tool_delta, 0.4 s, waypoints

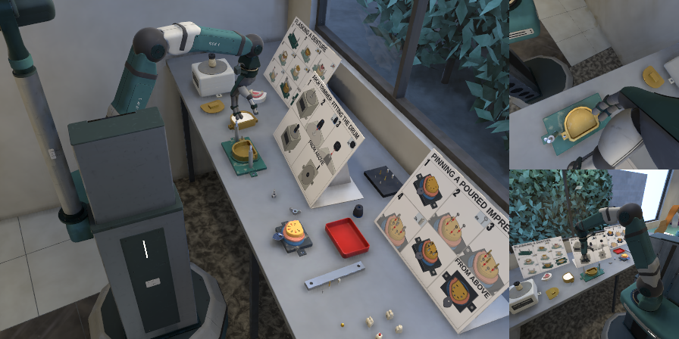R -24 949 1385, 31 80 -51, -63 57 53, 80, tips 15 0 124, 21 95 125, 4 94 125. Base. Camera 1940, 0 66 75, 100 0 0

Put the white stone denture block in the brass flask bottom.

R495495500499512555501t500499500i500500500m500500500 B500500500
